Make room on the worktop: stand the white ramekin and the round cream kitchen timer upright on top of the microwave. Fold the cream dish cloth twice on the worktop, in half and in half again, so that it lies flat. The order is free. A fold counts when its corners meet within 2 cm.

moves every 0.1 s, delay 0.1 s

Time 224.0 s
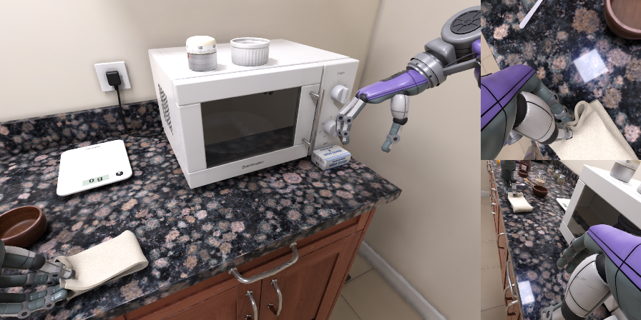C536 R559558348485596477404491527059t515509624i521584625m504584626r487584622e605527285 L426593301556574537566433534000t516463626i522448626m504449626r487453622e383542226

hold
L501498501
L502495502e501494503
L504492503
L505490503499500502500
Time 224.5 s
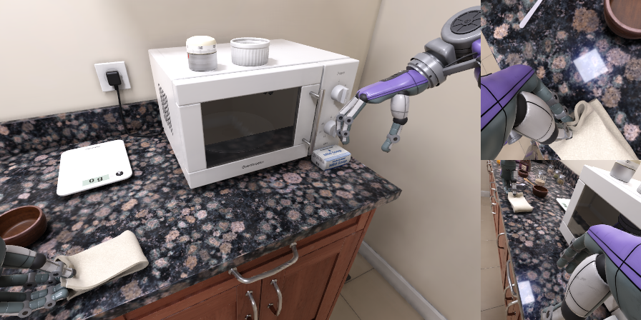C536 R559558348485596477404491527059t515509624i521584625m504584626r487584622e605526285 L427592301556574537566433534000t516463626i522448626m504449626r487453622e383540227

L507489503498500503500
L509486505498500503500
L510485506498500504500
L511486506497500505500
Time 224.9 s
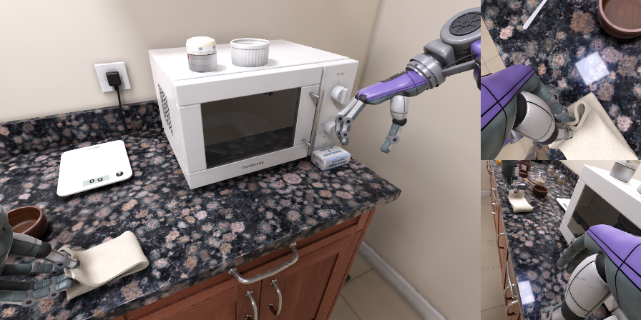C536 R559559348485596477404491527059t515509624i521584625m504584626r487584622e605527285 L430587303553577535569437535000t516463626i523448626m504449626r487453622e385538232

L511487506497500506500
L511488507497500506500
L511488507497500506500
L512488507497500506500
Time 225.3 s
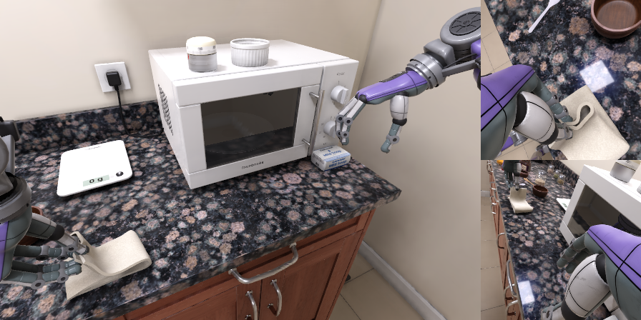C536 R559559348485596477404491527059t515509624i521584625m504584626r487584622e605527285 L434582305546583531574445538000t516463626i523448626m504449626r487453622e390534241

L513489507497500505500
L513489507497500505500
L513489507497500506500e515482518
L514489508497500506500e517475518
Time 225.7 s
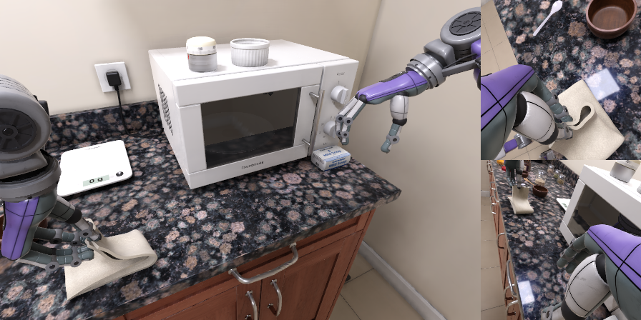C536 R559559348485596477404491527059t515509624i521584625m504584626r487584622e605527285 L440577308539588528578452540000t516463626i523448626m504449626r487453622e396529249

L515491508497500506500e519476517
L515494508497500505500e519480515
L514498507498500505500e519482514
L513502505498500504500
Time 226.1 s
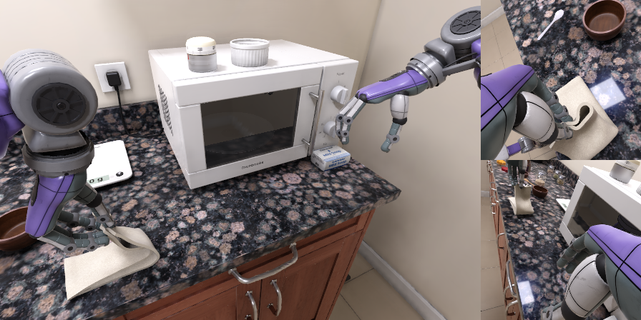C536 R558559348485596477404491527059t515509624i521584625m504584626r487584622e604526285 L445574311532592524582461542000t516462625i523447626m504449626r487453622e404520256

L510500504499500503500e512491509
L506500503499500502500
L503499501
hold
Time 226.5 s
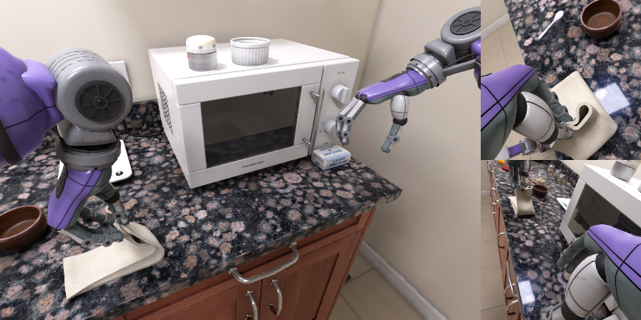C536 R559558348485596477404492527059t515509624i521584625m504584626r487584622e605527285 L449574313528593522583465543000t516462625i523447626m504449626r487453622e408517258

hold
hold
L500500500
L499500499e500495499
L497500498
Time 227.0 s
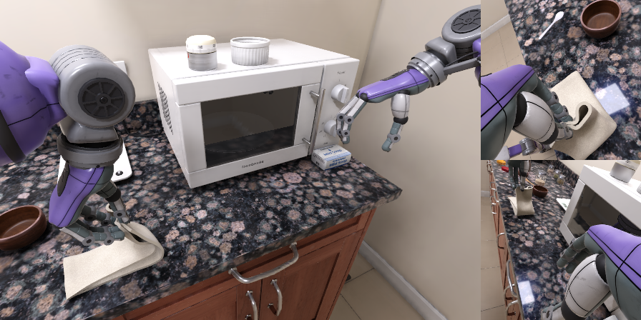C536 R559558348485596477404491527059t515509624i521584625m504584626r487584622e605527285 L449574313528593522583465543000t516462625i523447626m504449626r487453622e408517258

Re500500500 L494500497500500499500e495493494
L491501496501500498500
L489499496502501497500e489493488
L487500494502501497500
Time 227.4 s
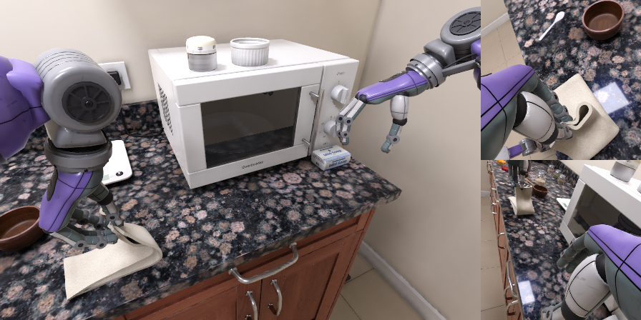C536 R559558348485596477404491527059t515509624i521584625m504584626r487584622e605527285 L446574311530592523583462542000t516462625i523447626m504449626r487453622e405514255

L485502493502500496500
L485504493502500496500
L486506494502500495500
L487508494502500495500
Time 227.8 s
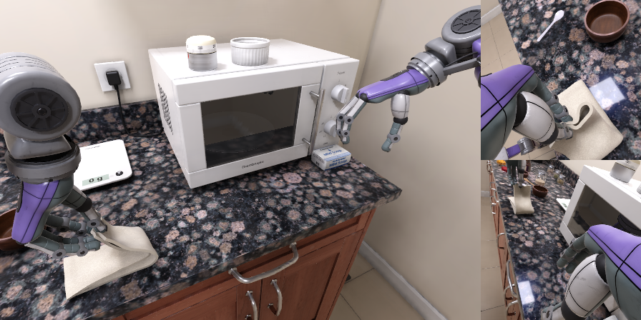C536 R559558348485596477404491527059t515509624i521584625m504584626r487584622e605527285 L440575308536589526580456540000t516462625i523447626m504449626r487453622e398515248

L488509494502500495500
L489510494503500495500
L490510495503500495500
L490509495502500495500
